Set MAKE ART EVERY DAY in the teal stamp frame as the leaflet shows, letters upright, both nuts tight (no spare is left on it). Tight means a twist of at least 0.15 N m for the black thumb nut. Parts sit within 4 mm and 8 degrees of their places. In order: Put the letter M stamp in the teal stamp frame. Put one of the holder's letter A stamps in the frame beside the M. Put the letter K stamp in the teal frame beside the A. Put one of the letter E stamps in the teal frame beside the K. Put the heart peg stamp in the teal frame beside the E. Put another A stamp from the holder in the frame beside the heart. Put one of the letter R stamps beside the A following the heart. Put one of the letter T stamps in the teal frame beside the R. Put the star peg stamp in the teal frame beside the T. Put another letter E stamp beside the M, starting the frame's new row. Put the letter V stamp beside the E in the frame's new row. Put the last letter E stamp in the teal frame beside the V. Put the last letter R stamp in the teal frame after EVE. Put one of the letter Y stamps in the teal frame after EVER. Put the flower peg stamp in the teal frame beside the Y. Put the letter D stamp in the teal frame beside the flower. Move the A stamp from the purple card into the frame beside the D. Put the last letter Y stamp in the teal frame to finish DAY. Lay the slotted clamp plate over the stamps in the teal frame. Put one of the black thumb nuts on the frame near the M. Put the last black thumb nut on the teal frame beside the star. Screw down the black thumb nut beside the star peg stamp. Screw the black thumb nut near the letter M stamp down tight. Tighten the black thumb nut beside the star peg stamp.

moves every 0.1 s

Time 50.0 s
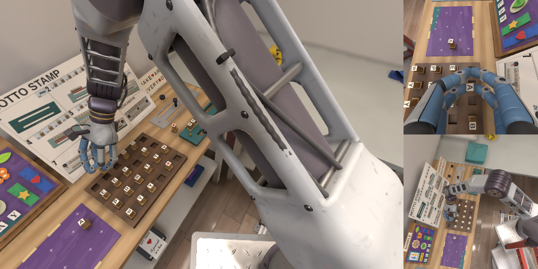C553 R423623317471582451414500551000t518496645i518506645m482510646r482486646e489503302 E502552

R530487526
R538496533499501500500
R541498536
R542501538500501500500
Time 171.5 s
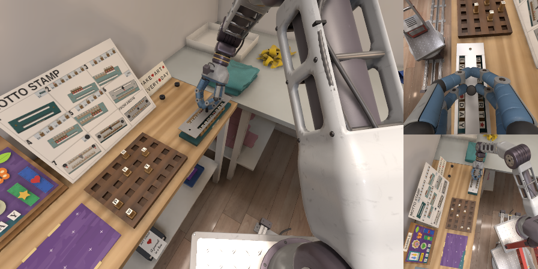C553 R503623379467582453417500556000t518496645i518505645m482515646r482487646e535514334 E502552

hold
R500502499
R500503498501500499500
R500504499
R500503500
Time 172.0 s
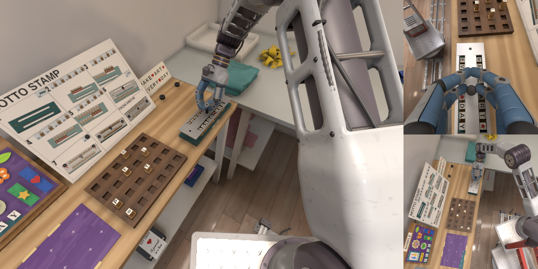C553 R503624379468583453417500556000t518496645i518505645m482515646r482487646e535514334 E502552

R500505500
R500504499
hold
hold
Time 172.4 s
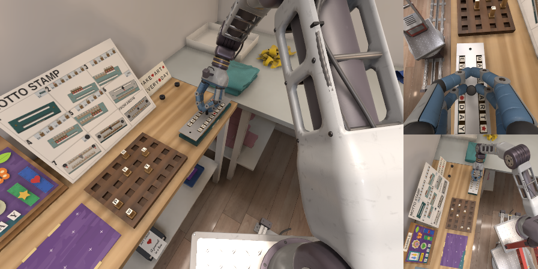C553 R503626378468583453417500556000t518496645i518505645m482515646r482487646e535515335 E502552

R500500500
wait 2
R500500501
hold
R500501501
R501502501
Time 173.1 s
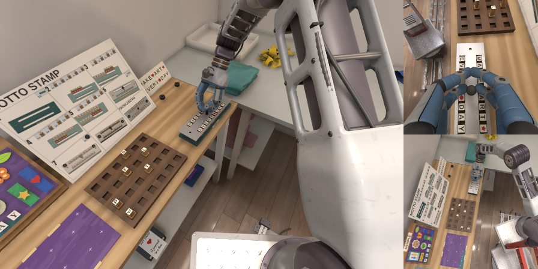C553 R503626379468583453417500556000t518496645i518505645m482515646r482487646e535515335 E502552

R501505501
R501506501
R500507500
R499507500
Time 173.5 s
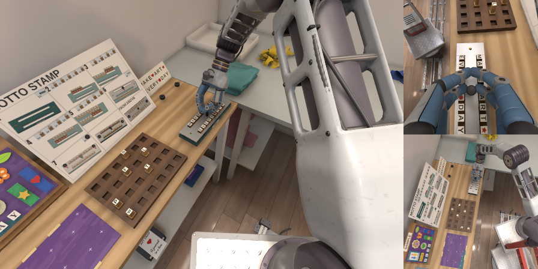C553 R503629379468583453417500556000t518496645i518505645m482515646r482487646e535517336 E502552

R499506500
R500505501
hold
hold
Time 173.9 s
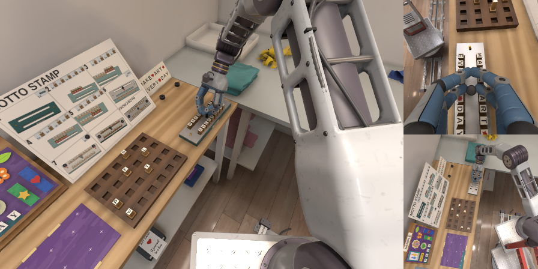C553 R503631379468583453417500556000t518496645i518505645m482515646r482487646e535518337 E502552

R500500500
hold
Rt500520488i500470480r500533481
Rt500512492i500480487m500476487r500524487
Rt500495498i500500497m500493496r500506496
Rt500483501i500516501m500506500r500492500
Rt500483502i500518502m500508501r500490501
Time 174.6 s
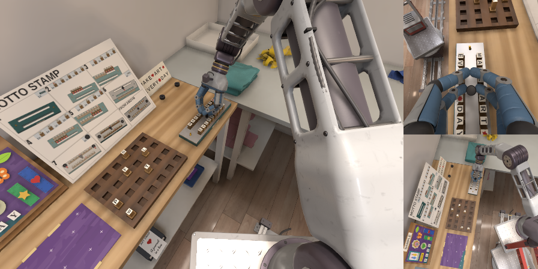C553 R503631379468583453417500556001t518490644i518507644m482516646r482485646e535518337 E502552

Rm500509501r500490501
Rm500505501r500495501
hold
R500498500r500501500
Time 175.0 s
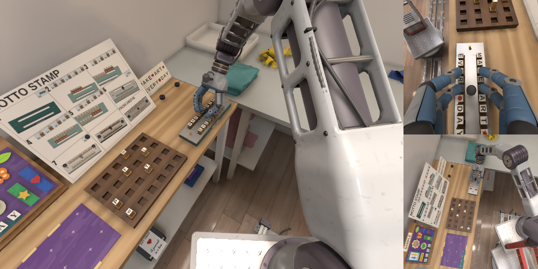C553 R503631379468583453417500556029t518477647i518523646m482524647r482476647e535518337 E502552

R500490500m500499500
R498482501t500498500i500502500m500501500r500499500
R492481505501502500500
R484487511500505500500
